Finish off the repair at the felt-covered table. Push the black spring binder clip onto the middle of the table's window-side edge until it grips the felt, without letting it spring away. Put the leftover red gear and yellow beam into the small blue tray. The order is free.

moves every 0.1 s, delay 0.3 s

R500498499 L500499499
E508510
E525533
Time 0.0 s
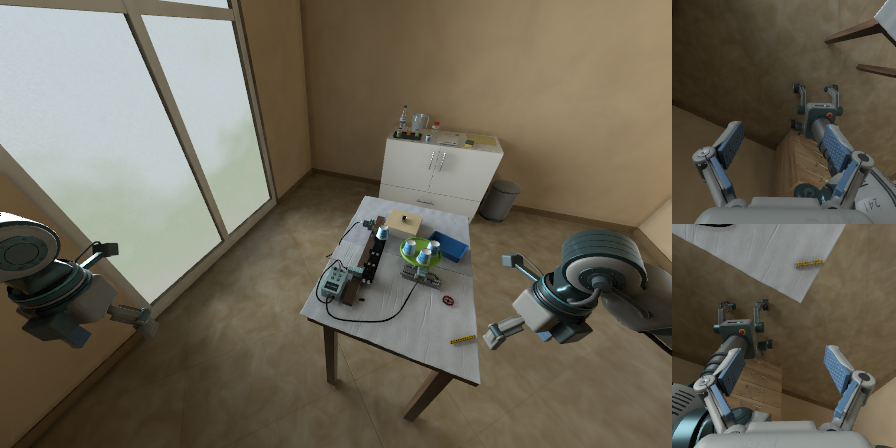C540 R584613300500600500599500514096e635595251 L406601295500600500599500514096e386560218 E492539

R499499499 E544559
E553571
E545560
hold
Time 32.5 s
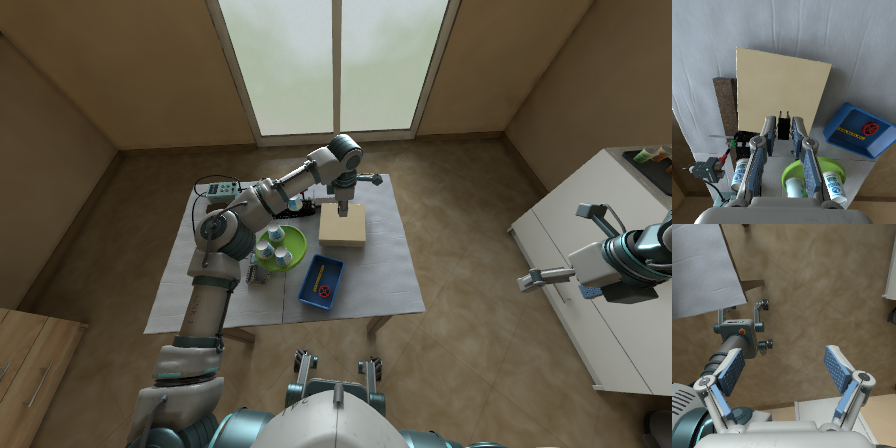C558 R598606281500600500600500490096e635589221 L504645355500600500509500400020e441606307 E506557

L500478486e502486497
L500488492e502489497
L499495497
hold
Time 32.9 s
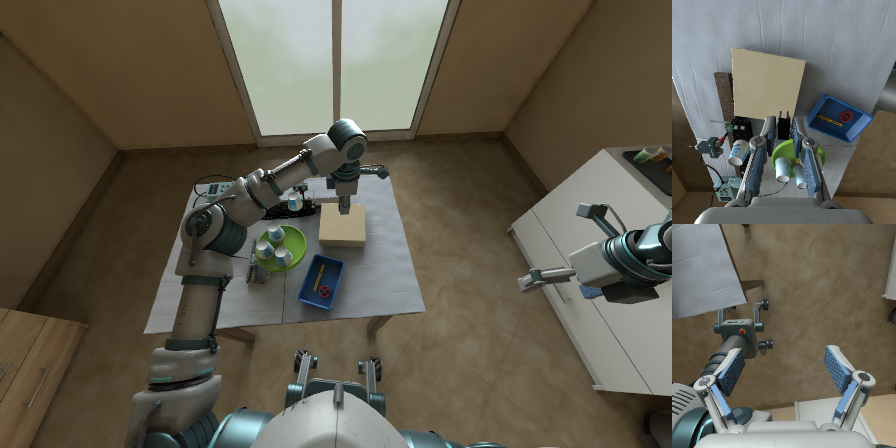C558 R598606281500600500600500490096e635589221 L504631347500600500509500400020e438599306 E506557

hold
hold
hold
B499502499
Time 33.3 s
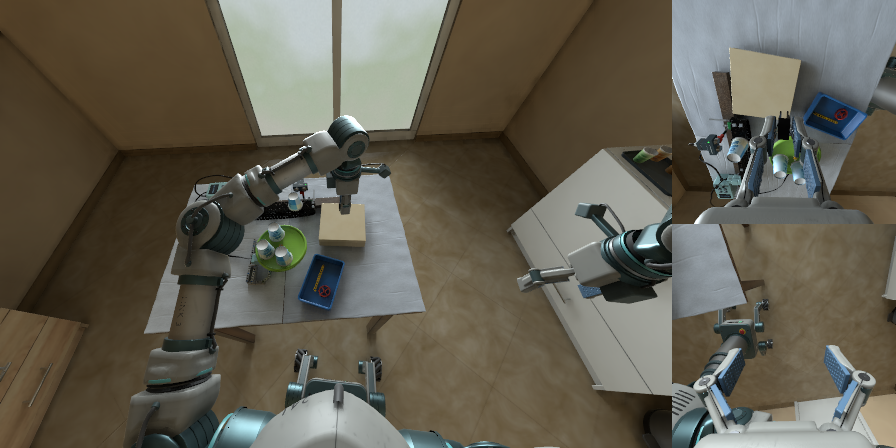C558 R598607281500600500600500490096e635589221 L505630346500600500509500400020e438596306 E506557

B497506498
B494512497
B492517495
B490522494
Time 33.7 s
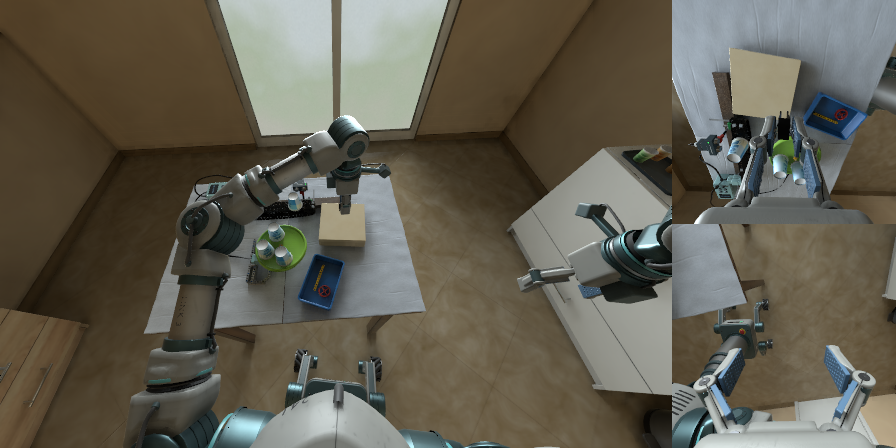C558 R597607281500600500600500490096e635589221 L504630346500600500509500400020e438596306 E506557

B488526492
B485530491
B483534490
B482539488
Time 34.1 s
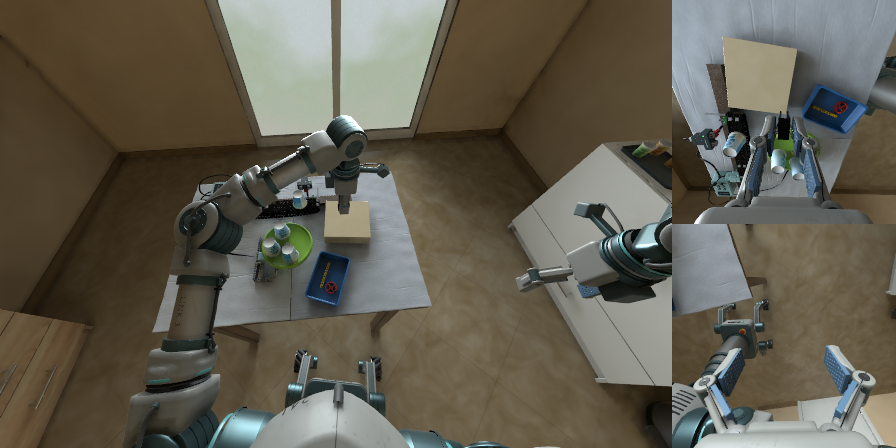C558 R596607281500600500600500490096e635588222 L503630347500600500509500400020e437596306 E506557

B480543487
B478546486
B477550486
B475553485
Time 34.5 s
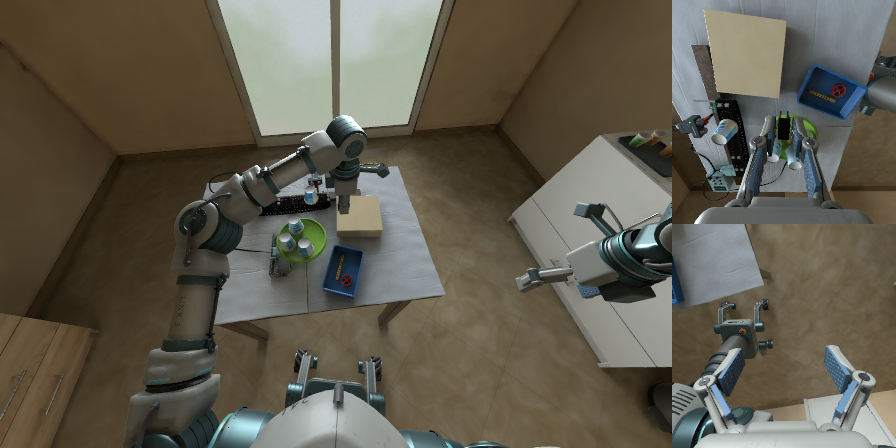C558 R596607281500600500600500490096e636588223 L503630347500600500509500400020e438596307 E506557

B474556483
B473559482
B471562482
B470563482
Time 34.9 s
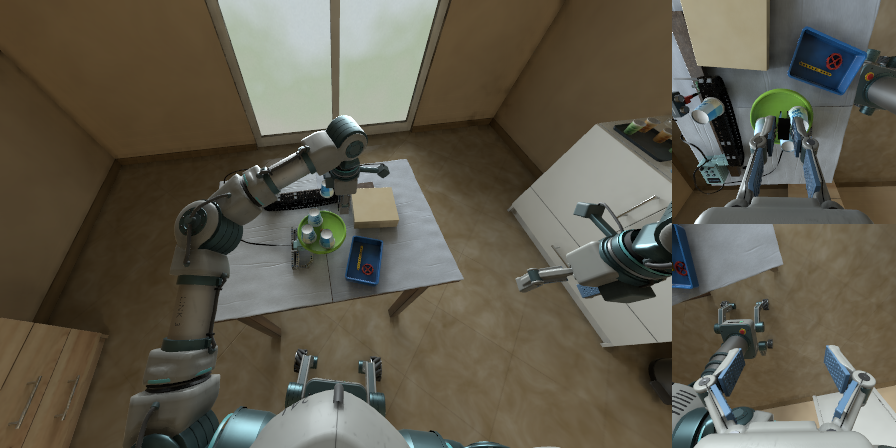C558 R597607281500600500600500490096e637588223 L503630347500600500509500400020e439596307 E506557

B469565481
B469566480
B469567480
B469568480
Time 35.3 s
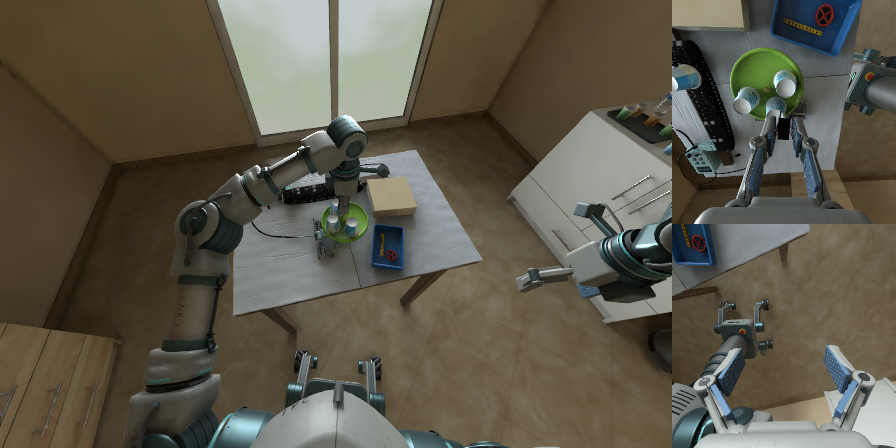C558 R597607281500600500600500490096e638589224 L503630347500600500509500400020e439596307 E506557

B468569480
B469568480
B469568480
B469567480
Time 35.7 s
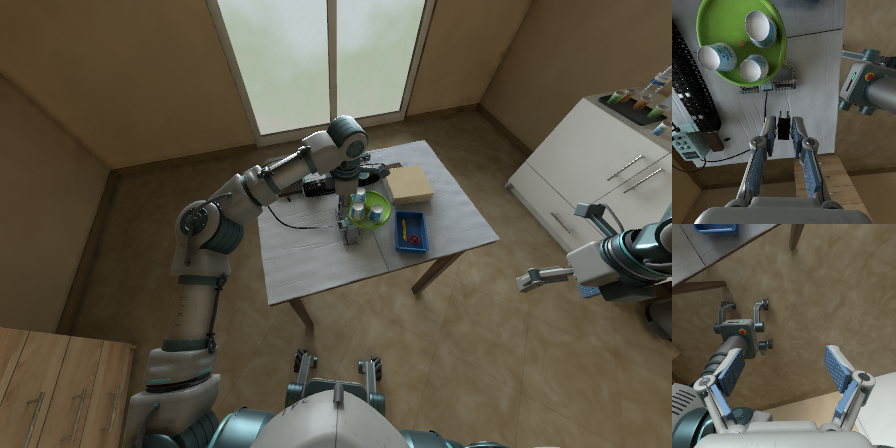C558 R597607281500600500600500490096e638589224 L504630347500600500509500400020e440596307 E506557

B469566480
B470565481
B471562482
B472561482
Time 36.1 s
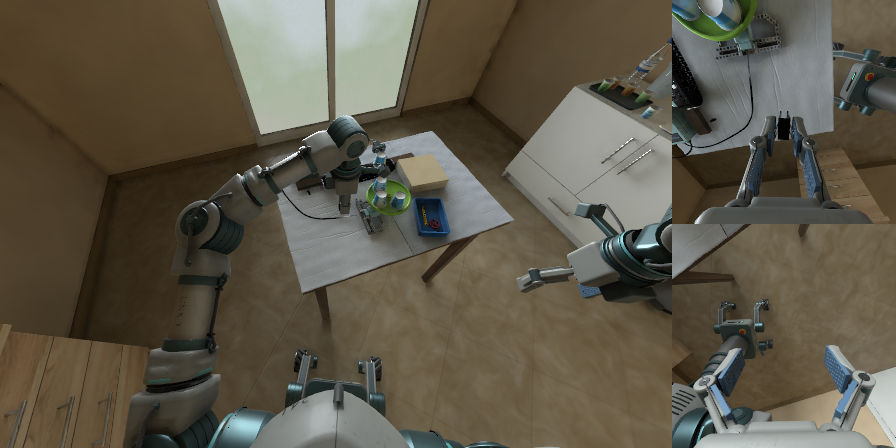C558 R597607281500600500600500490096e639589224 L504630347500600500509500400020e441596307 E506557

B473557483
B474555484
B475552485
B477549485
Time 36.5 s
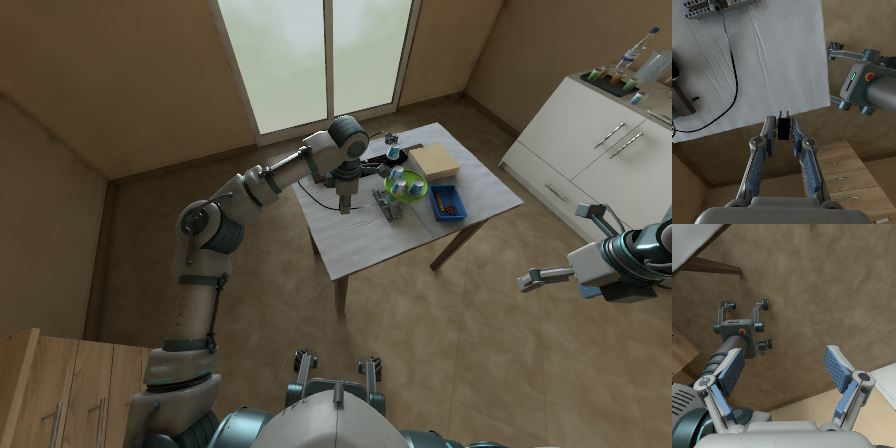C558 R598606281500600500600500490096e639589223 L505630347500600500509500400020e441596307 E506557

B479545486
B481542488
B483537489
B484532490
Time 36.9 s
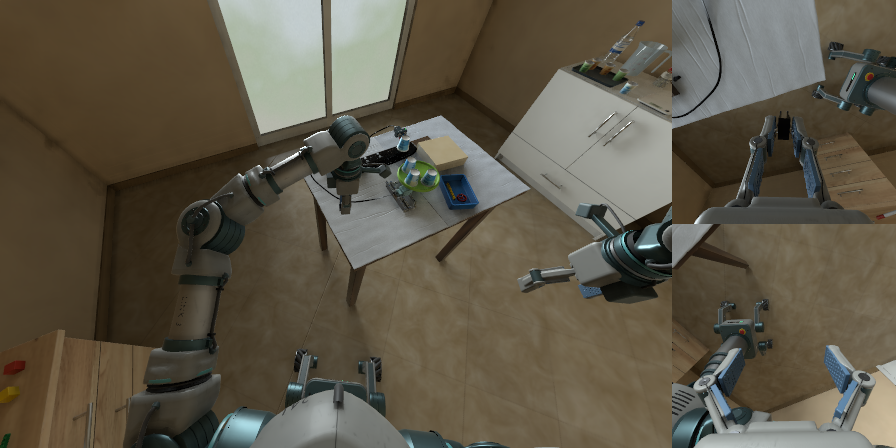C558 R598607281500600500600500490096e639589223 L505630347500600500509500400020e441596307 E506557

B486528492
B489524493
B491520494
B493515496
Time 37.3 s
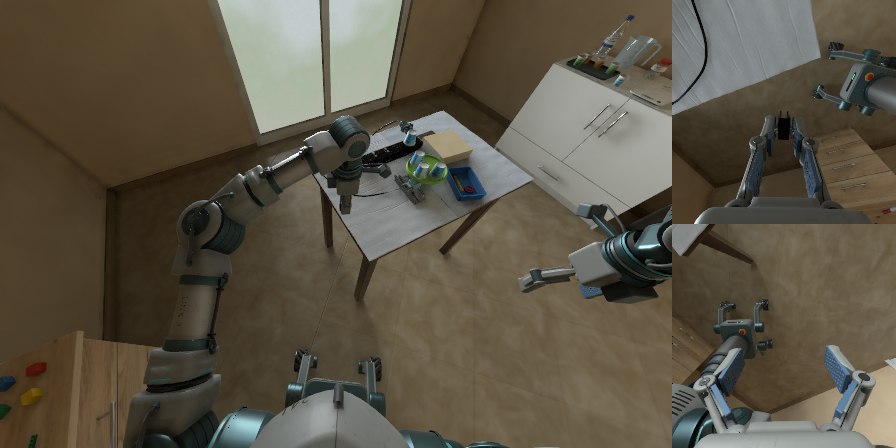C558 R598606281500600500600500490096e638589222 L505630346500600500509500400020e441596306 E506557

B495510497
hold
B501502500
B504503500
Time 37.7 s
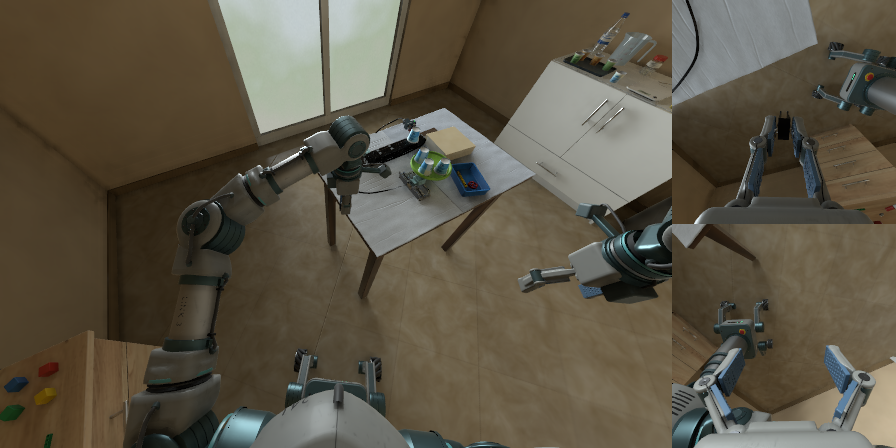C558 R598606281500600500600500490096e637589221 L505630347500600500509500400020e440596306 E506557

B508507498
B513511498
B518515497
B521518497
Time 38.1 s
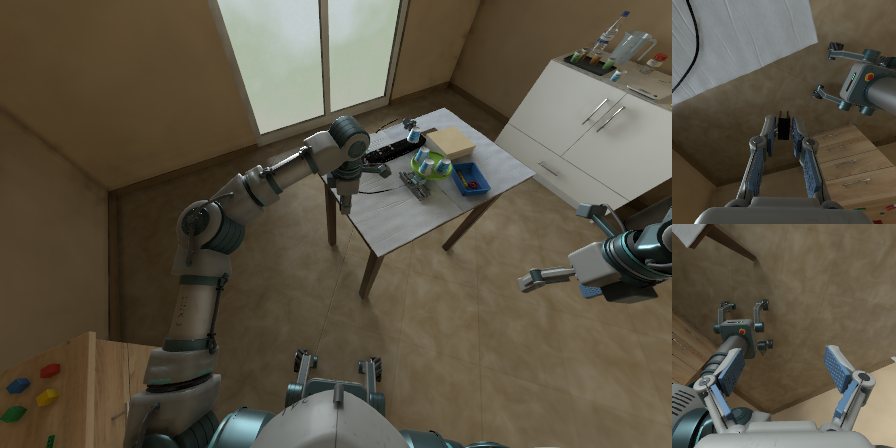C558 R598607281500600500600500490096e635589221 L505630347499600500509500400020e438596306 E506557

B525522496
B529524495
B533527495
B536530495
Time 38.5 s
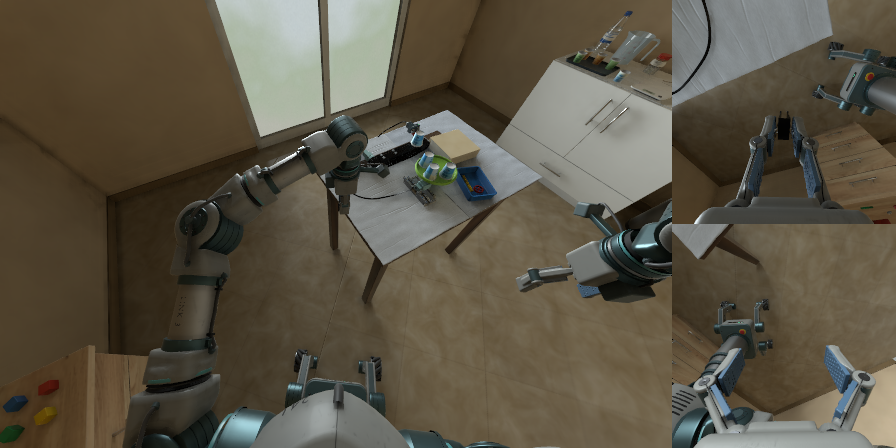C558 R597607281500600500600500490096e635589220 L503630347500600500509500400020e438596304 E506557

B540533494
B543536493
B546538493
B548540493
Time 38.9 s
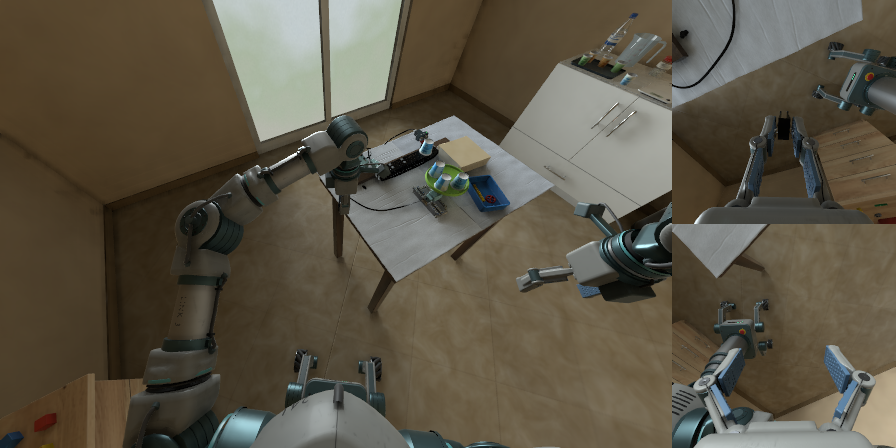C558 R597607281500600500600500490096e636589220 L504630347500600500509500400020e438596304 E506557

B550542492
B552544492
B554545492
B555546491
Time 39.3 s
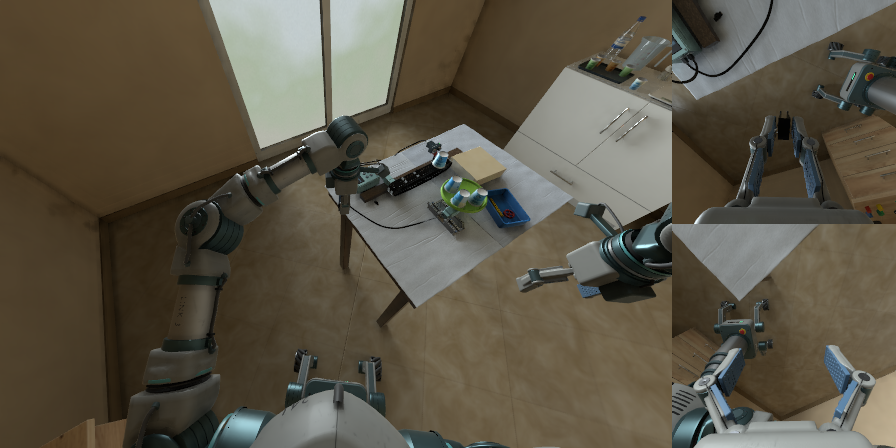C558 R597607281500600500600500490096e637589219 L504630347500600500509500400020e439596303 E506557

B556547491
B557548492
B558548492
B558548491
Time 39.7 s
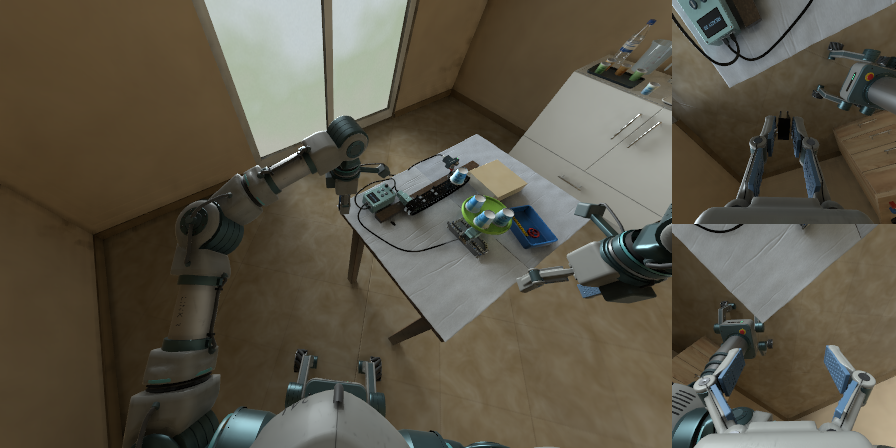C558 R597607281500600500600500490096e637589218 L504630347500600500509500400020e439596302 E506557

B557547491
B556546491
B555546491
B554546492
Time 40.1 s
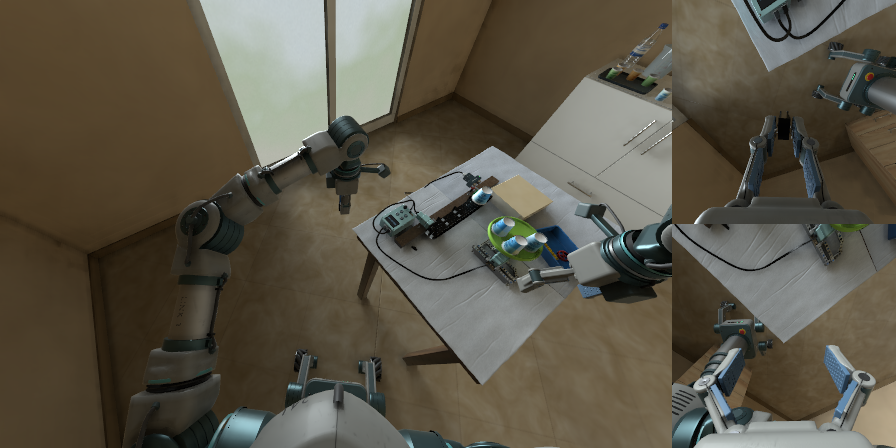C558 R597607281500600500600500490096e635589221 L504630346500600500509500400020e438596306 E506557

B552544492
B551542492
B549540493
B547539493
